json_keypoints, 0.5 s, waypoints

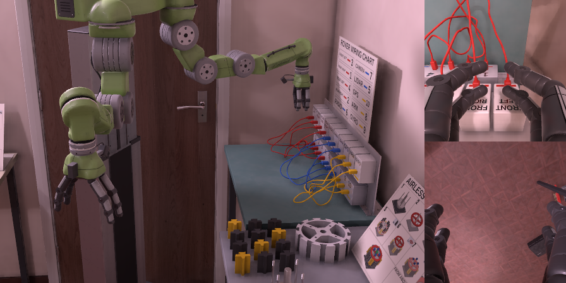R 295 -616 298, 0 0 -100, 100 7 0, 126, tips 18 -74 147, 18 74 147, -18 74 147, -18 -74 147. L 417 667 210, 4 2 -100, -49 87 0, 20, tips 18 18 147, 18 -18 147, -18 -18 147, -18 18 147. Base. Camera 1062 -1501 918, -41 83 -37, 89 45 1
{"right": {"points": [295.2, -616.2, 417.7, 222.2, -621.3, 297.9, 367.9, -611.0, 297.6], "thumb": [18.4, -73.9, 146.7], "index": [18.4, 73.7, 146.7], "middle": [-18.4, 73.7, 146.7], "ring": [-18.4, -73.7, 146.7]}, "left": {"points": [411.8, 664.8, 329.6, 406.7, 684.6, 209.7, 426.5, 649.8, 209.8], "thumb": [18.1, 18.3, 146.6], "index": [18.4, -17.8, 146.6], "middle": [-18.4, -17.9, 146.7], "ring": [-18.4, 18.0, 146.6]}, "base": [0.0, 0.0, 0.000]}

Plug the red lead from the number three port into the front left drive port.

{"right": {"points": [296.0, -617.8, 417.1, 222.9, -622.7, 297.2, 368.6, -612.4, 296.9], "thumb": [18.4, -73.8, 146.7], "index": [18.4, 73.6, 146.7], "middle": [-18.4, 73.6, 146.7], "ring": [-18.4, -73.6, 146.7]}, "left": {"points": [468.9, 478.7, 334.9, 488.3, 509.3, 218.8, 504.4, 472.7, 218.7], "thumb": [18.0, 18.3, 146.5], "index": [18.4, -17.9, 146.6], "ring": [-18.4, 18.3, 146.4]}, "base": [-0.1, -0.1, 0.000]}
